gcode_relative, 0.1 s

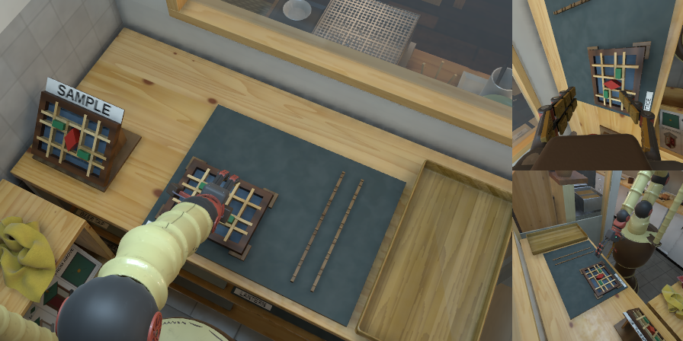R 430 200 194, 48 24 -84, -85 -9 -51, 90. Camera 77 -187 1352, 35 28 -89, 59 -81 -2

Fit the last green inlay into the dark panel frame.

G91 G1 X0.4 Y0.0 Z1.7 A0.1 B-0.1 C0.0 S90.1
